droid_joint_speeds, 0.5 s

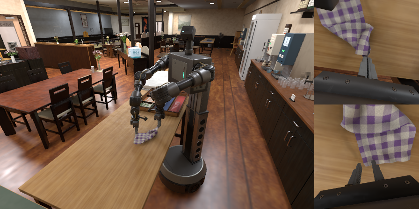R joints 74 -12 -120 51 -60 4 0, 530 19 31, 0 0 -100, 36 93 0, 29. L joints 80 10 -116 117 -69 -21 147, 353 99 94, 0 0 -100, -75 -66 0, 2. Torso joints 858. Base. Camera 841 1081 841, -38 -81 -45, -90 43 0

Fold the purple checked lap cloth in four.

[-0.07, -0.05, -0.05, -0.13, 0.04, 0.02, -0.05, 0.73, 0.00, 0.00, 0.00, 0.00, 0.00, 0.00, 0.00, 0.95, 0.000, 0.000, 0.000, 0.000]
